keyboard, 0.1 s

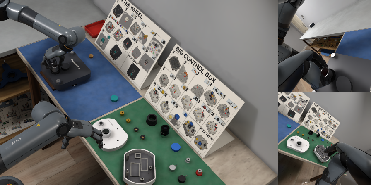R -115 1085 810, 0 100 0, 94 0 35, 96, tips 17 -13 122, 29 106 123, 6 107 125, -18 107 121. L -298 1232 1359, 1 100 -1, 100 -1 5, 23, tips 17 -27 123, 25 -68 124, 6 -66 123, -14 -42 56. Base. Camera 2180, 6 71 70, 100 -8 0

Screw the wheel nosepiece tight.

L> x15 thumb 1 -2 -1 index 0 1 -1 middle 0 1 -1
